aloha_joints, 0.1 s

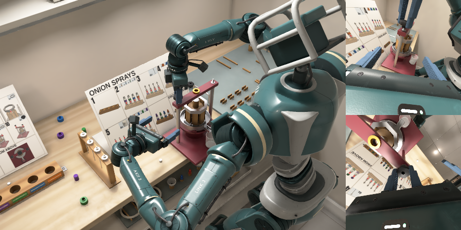R joints 113 -17 -88 67 -70 94 -154, 366 179 255, 3 0 -100, -86 51 -3, 29. L joints 131 113 -135 119 -30 65 -82, 327 282 203, 25 -95 -21, -97 -25 0, 109. Torso joints 396. Base. Camera -398 806 1057, 58 -46 -67, -64 -77 -3
[2.290, 1.971, -2.349, 2.072, -0.523, 1.137, -1.428, 0.99, 1.965, -0.301, -1.529, 1.169, -1.224, 1.642, -2.685, 0.26, 0.396, 0.000, 0.000, 0.000]

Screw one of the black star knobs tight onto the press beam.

[2.290, 1.971, -2.349, 2.071, -0.523, 1.137, -1.429, 0.99, 1.960, -0.301, -1.532, 1.173, -1.227, 1.637, -2.682, 0.22, 0.396, 0.000, 0.000, 0.000]
